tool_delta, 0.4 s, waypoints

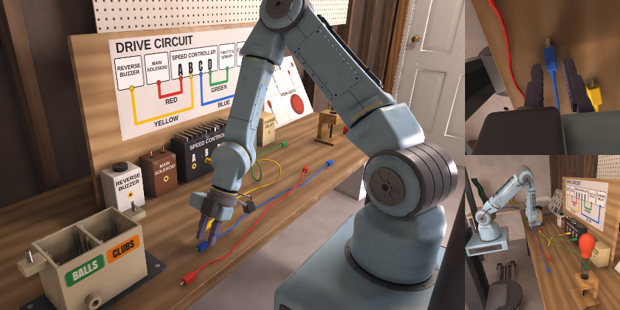R -52 497 648, -28 91 -32, -75 0 66, 24. Camera 523, 0 41 91, 100 0 0

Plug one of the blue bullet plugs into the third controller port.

R500501512500500500500
